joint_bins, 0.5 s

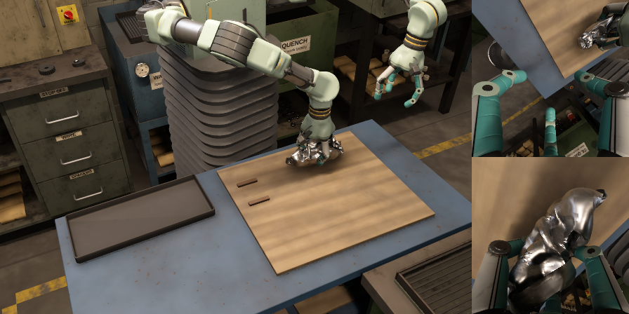R joints 103 -2 -128 86 -87 63 71, 484 40 31, 0 0 -100, -98 19 0, 21, tips 0 -28 147, 6 13 140, -5 13 140. L joints 102 48 -100 85 -100 100 -96, 537 269 181, -5 -25 -97, -18 -95 26, 84, tips 0 50 147, 43 -25 147, -43 -25 147. Torso joints 378. Camera 1254 -711 921, -65 40 -64, 55 83 -4

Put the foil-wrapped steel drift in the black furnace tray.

133 129 131 130 131 132 125 12 128 129 128 127 128 128 130 127 128 128 128 128 128 128 128 128 150 128 128 128 128 128 128 128 128 128 128
